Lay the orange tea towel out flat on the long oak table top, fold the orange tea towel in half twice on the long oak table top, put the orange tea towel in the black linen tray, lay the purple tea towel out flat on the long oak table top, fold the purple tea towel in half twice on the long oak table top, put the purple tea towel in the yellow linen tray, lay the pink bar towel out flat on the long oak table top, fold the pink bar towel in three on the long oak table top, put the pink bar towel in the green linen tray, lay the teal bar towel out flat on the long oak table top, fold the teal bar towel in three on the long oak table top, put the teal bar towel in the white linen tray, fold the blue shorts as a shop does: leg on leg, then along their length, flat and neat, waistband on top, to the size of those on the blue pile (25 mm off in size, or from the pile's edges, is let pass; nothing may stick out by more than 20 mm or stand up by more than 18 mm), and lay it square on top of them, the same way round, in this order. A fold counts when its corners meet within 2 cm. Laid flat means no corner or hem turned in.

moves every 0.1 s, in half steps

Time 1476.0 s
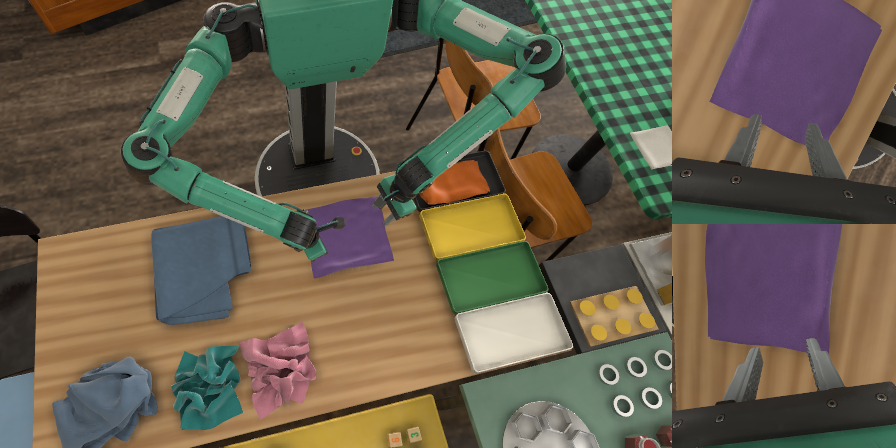C566 R500797362521595523548510413047e404723386 L543797385472596494452492587048e624696433

R519500488497466492500 L478502536494466499500e502500500
R517502490499466492500 L478502536494466499500e502506500
R517500488497466494500 L478500536492464499500e502512498
R517502488497466494500 L478500536492464499500
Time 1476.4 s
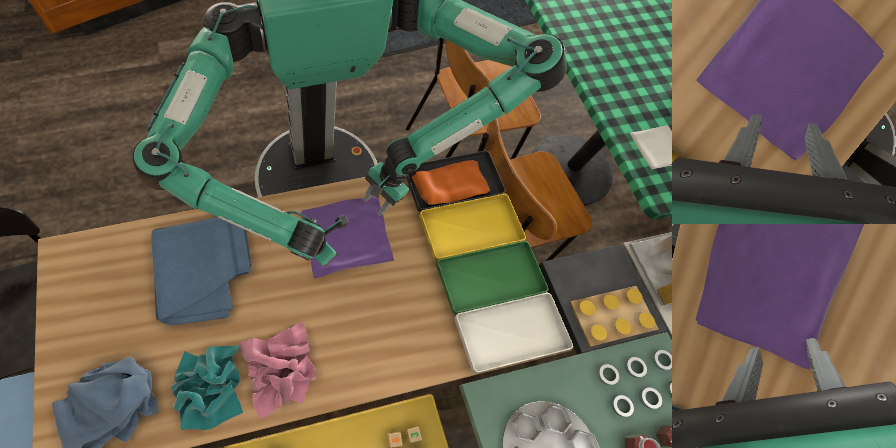C566 R503798359520594526569505428047e409725384 L538798393476595482431496573048e625696434

R517500486497466494500 L478496536492464501500
R517500488497466494500 L478498536494464499500
R521498490497466494500 L478500536494464499500
R522502498498466496500 L475502526496466500500
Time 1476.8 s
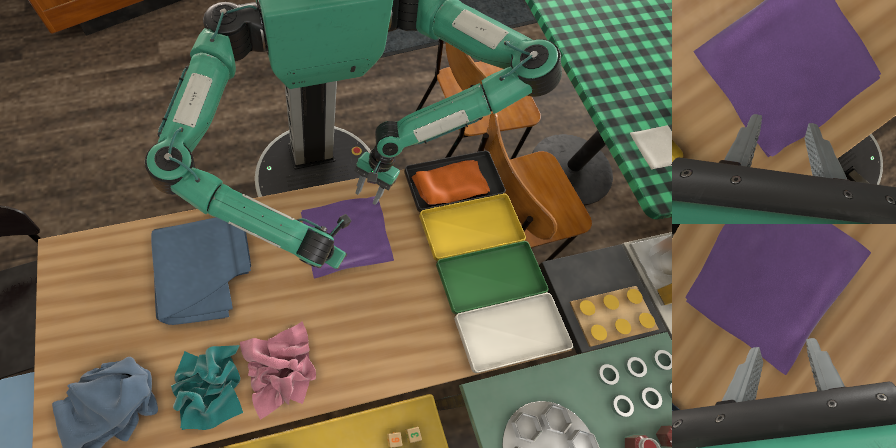C566 R508798356517594529585501448047e416727382 L534797400482594471415500552048e622698431

R523504506500466498500 L474504518498466502500e471520473
R525506509500466500500 L473508511500466500500
R527506509500468500500 L473508511500466500500
R525508509500468500500 L473508511500468500500
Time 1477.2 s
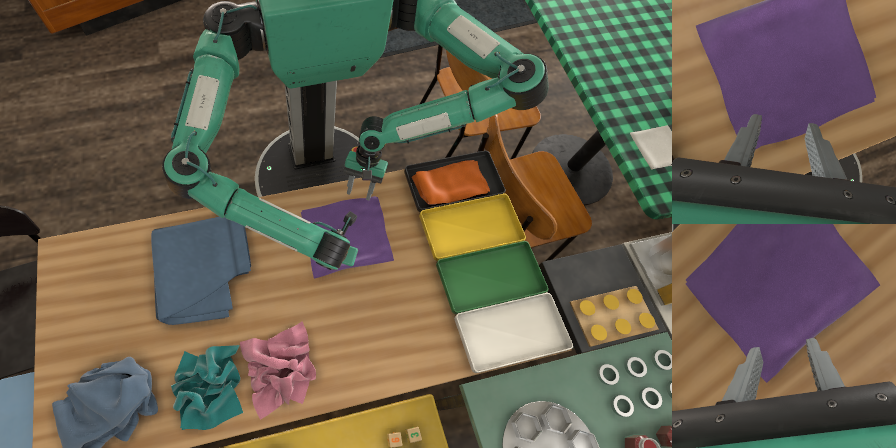C566 R513800357510594533596500471047e425729380 L528799402489594467404499529048e615702425

R525506509498468500500 L471506513500468500500
R527506509498468500500 L471506513500468500500e455518471
R525506509500468500500 L471506513500468500500e454516473
R525506509500468500500 L471506511500466500500e456520476
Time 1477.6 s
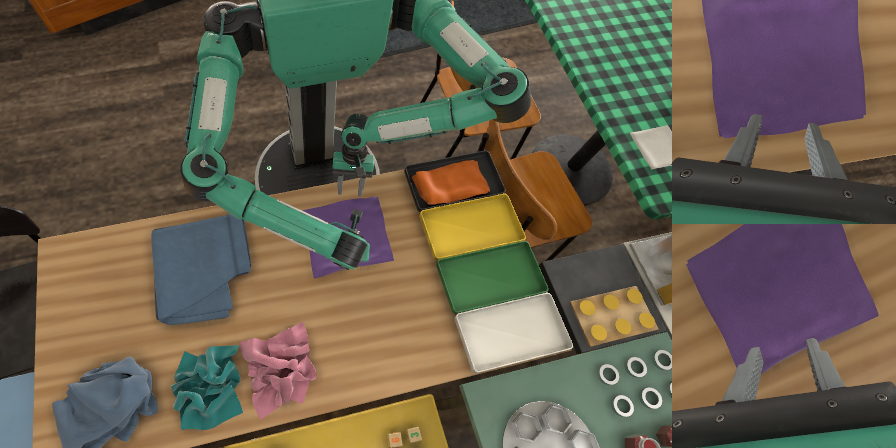C566 R519802359502594534600500495047e434730380 L521801404498594466400499505048e606706419

R527506507500466500500 L473506511500466500500
R527506507500466500500 L473504511500468500500
R525506507500470500500 L473504511500470500500
R516502506498482500500 L483504508500480500500
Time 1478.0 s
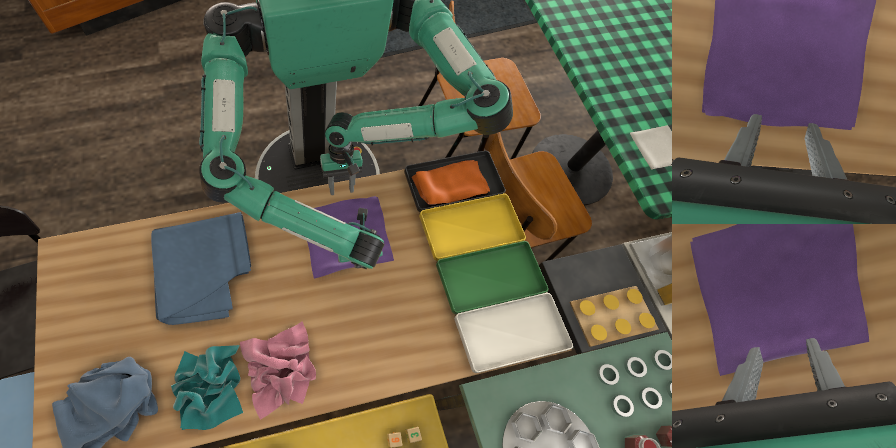C566 R524803360494594534598500518047e444731379 L516802406505594467402499482048e597711415

L494500503
hold
R500498502500500500500
hold
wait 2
